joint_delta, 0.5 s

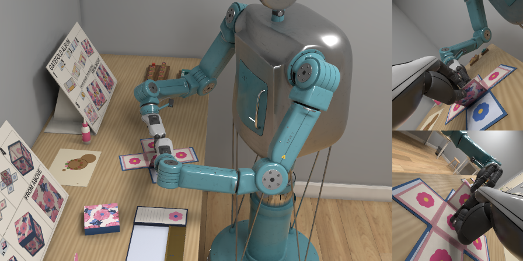R joints 24 20 -24 100 66 -77 -55, 425 -70 15, 3 22 -97, 11 97 22, 0, tips 21 44 80, 18 47 124, 6 44 75. L joints 34 15 -26 79 98 -80 -80, 439 19 67, -9 -61 -78, 12 77 -62, 3, tips 15 -37 124, 21 -55 125, 4 -56 125. Torso joints 300. Base. Camera 857 1322 1040, -32 -78 -54, -93 36 3

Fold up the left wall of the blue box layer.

R498499497494494503496500t500500500i499502501m500500500 L497532521556507498554530t500514500i500485500m500485500 B500500500
